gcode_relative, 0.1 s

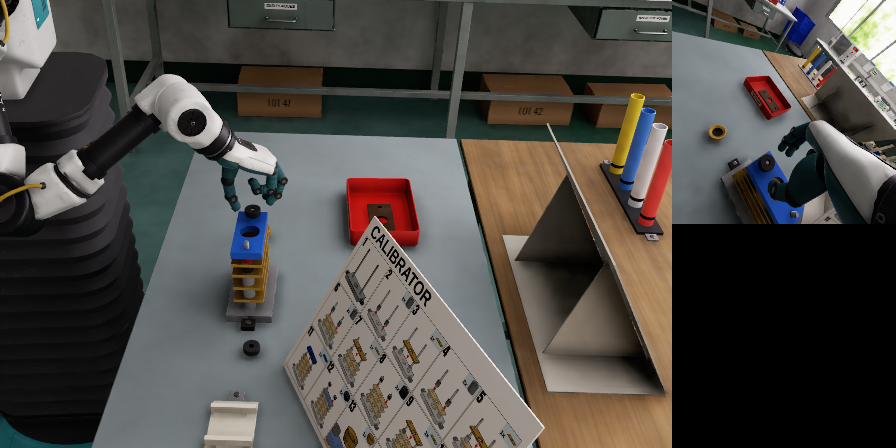R 456 -313 992, 0 0 -100, 92 39 0, 44, tips 15 17 125, 24 76 125, 6 76 125, -10 40 66, -22 39 60. Base. Camera 498 -1347 1683, 8 81 -58, 100 -8 3

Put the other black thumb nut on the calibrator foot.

G91 G1 X0.1 Y-16.9 Z-0.1 A0.0 B0.0 C0.0 S44.2
